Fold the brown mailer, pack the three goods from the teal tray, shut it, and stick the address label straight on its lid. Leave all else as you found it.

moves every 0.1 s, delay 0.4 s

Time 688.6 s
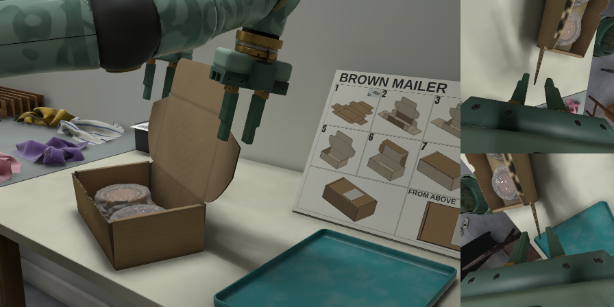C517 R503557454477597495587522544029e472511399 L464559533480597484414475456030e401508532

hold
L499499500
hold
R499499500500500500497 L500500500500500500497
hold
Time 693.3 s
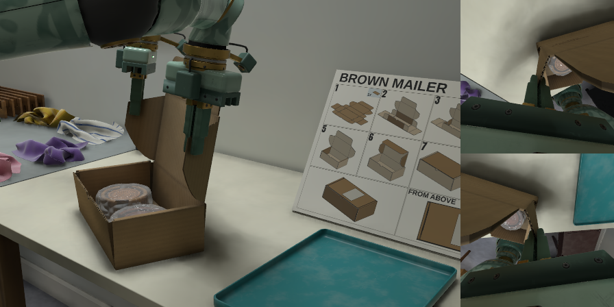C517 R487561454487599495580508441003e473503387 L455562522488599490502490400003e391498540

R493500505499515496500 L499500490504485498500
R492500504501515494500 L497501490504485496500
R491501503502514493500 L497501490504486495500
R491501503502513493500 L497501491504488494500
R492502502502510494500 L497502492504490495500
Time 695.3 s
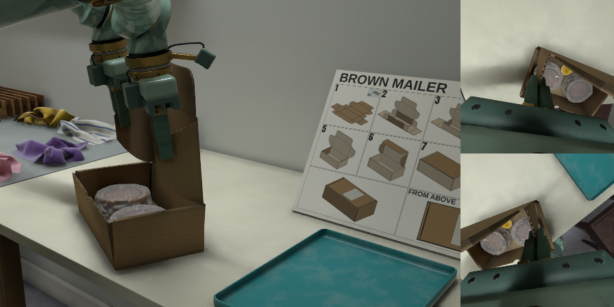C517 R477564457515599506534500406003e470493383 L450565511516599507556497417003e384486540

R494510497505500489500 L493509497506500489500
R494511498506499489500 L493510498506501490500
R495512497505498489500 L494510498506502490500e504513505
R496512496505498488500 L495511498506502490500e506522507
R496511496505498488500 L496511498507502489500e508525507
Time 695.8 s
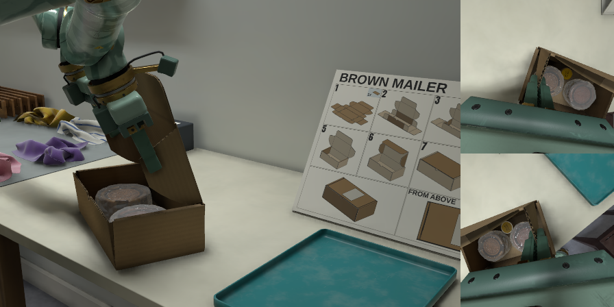C517 R472568455537591516534503406003e470493380 L446569509537591518555494417003e381483541

R496511496504498489500e504518507 L497511498507502490500e508528507
R497510497504498490500e506525504 L497510498506501492500e506529507
R498508498503499493500e505523502 L498508499504501494500
R499506499502499495500 L499506499503501496500e502518504
Re502510499 L500503500502501498500
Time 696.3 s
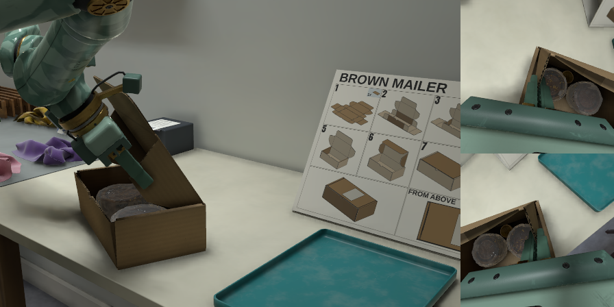C517 R469574453556578526537504407003e471496384 L443574508556578527551493414003e383491544

hold
hold
hold
L500500500501500501515
L500500500501500501513
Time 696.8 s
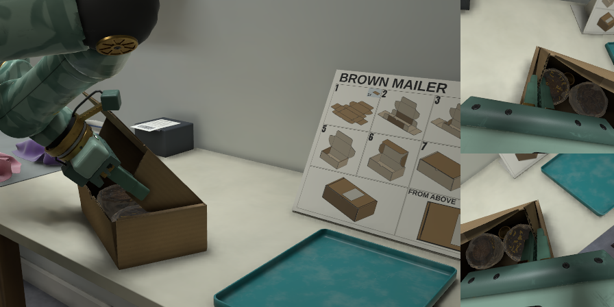C517 R468577452566569531540504408003e473505385 L442577508566569531549493413003e385502546

hold
L500500500500500500500
hold
hold
hold
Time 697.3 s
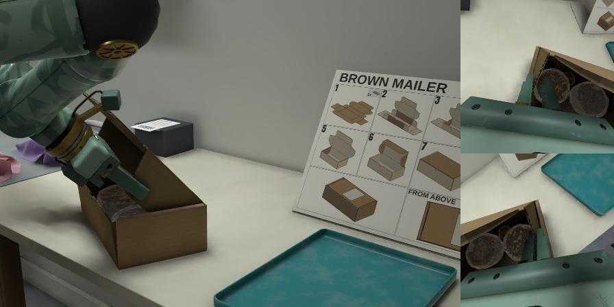C517 R468577452565569531540504408003e473506385 L442578507565569532549494413016e385502546

L495502498499500502500
L488504495497500505500e496505504
L482504491496500508500e494508506
L480504491496501509504
L484503497497504507500
L490502503498508504500
L493501508499511502500
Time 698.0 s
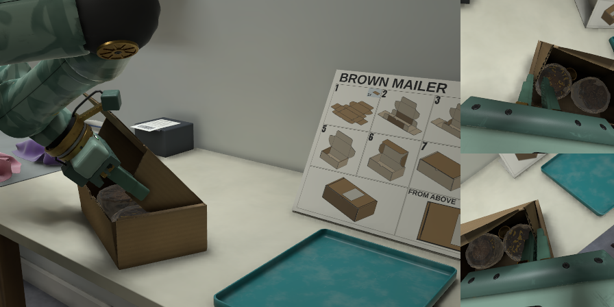C517 R468577452565569531540504408003e473506385 L437579505560574529549494413016e384504548

L495499510500512500500
L496499510500512500500
L495499510500512500500
L495499510500512500500
L495499511500512500504e466507511
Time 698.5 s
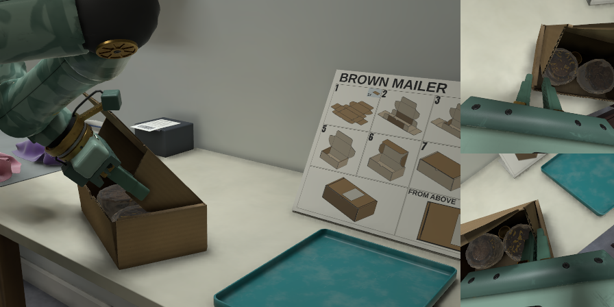C517 R468577452565569531540504408003e473506385 L432580507558579518535495407020e372506555

L496498512500512500500e464510510
L498497513500513500500e464510508
L502495515500513500500
L505493516500512500504
L507492517500512500500e481499501
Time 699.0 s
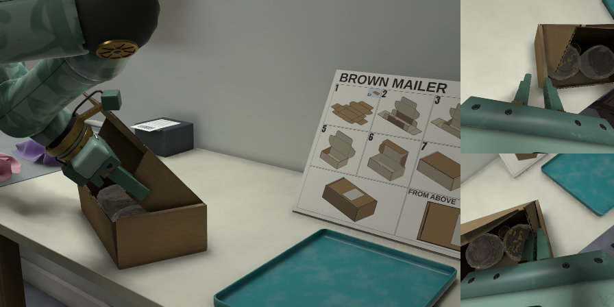C517 R468577452565569531540504408003e473506385 L430580512560580505515495401024e358508560

L506492516500512500500
L504488516499512498500
L502483515499511496500
L499480513499509494500
L498480512499507493505
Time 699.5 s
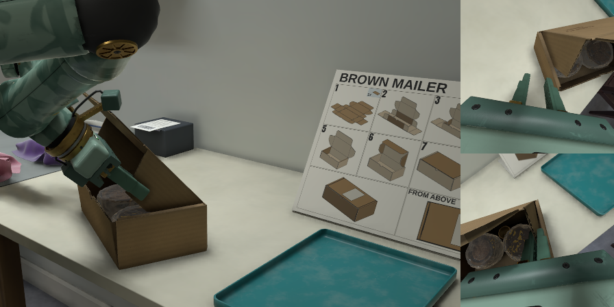C517 R468577452565569531540504408003e473506385 L432576521560580489489495401028e341509563

L498483509499505494500
L498487506499504496497
L499493503499502498500
hold
hold
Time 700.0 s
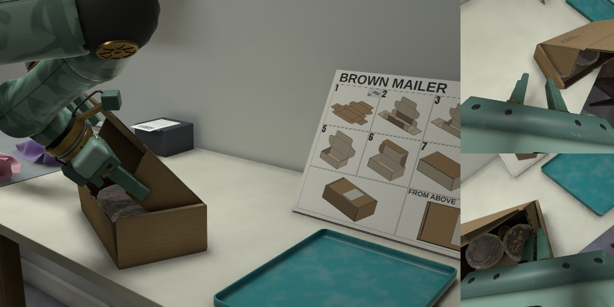C517 R468577452565569531540504408003e473506385 L432566528565573478473494404033e329510562

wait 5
L500501500
hold
hold
hold
hold
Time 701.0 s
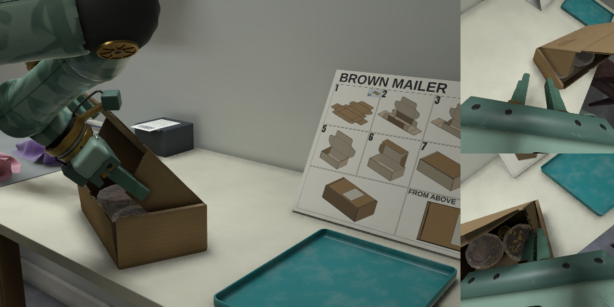C517 R468577452565569531540504408003e473506385 L432565529566571476472494404030e327510562

L503498501501500498500
L509496503501501495500
L515494505502501491500
L519491507503502487500
L523487508503503484500e506498501
L525483507504505481500
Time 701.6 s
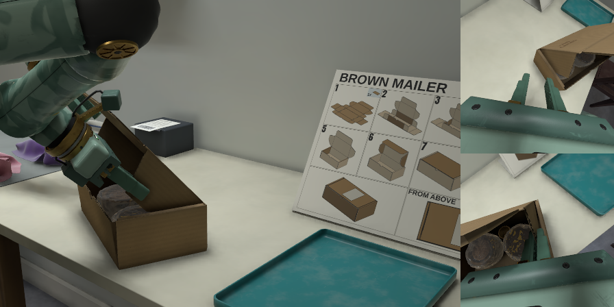C517 R468577452565569531540504408003e473506385 L433564529567570476471495404030e327511562

L525480505506507479500e507499501
L522479502507509477500
L518478498507512476500
L512479493508515476500e510498500
L506481488508518477500
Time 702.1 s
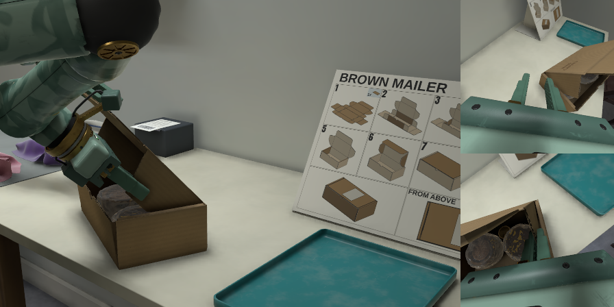C517 R468577452565569531540504408003e473506385 L445557533583550475466510407030e330511563

L498486483507520479500e511502500
L491491480507521481500
L484496479506522483500
L480500479505523486500
L477504481504522490500
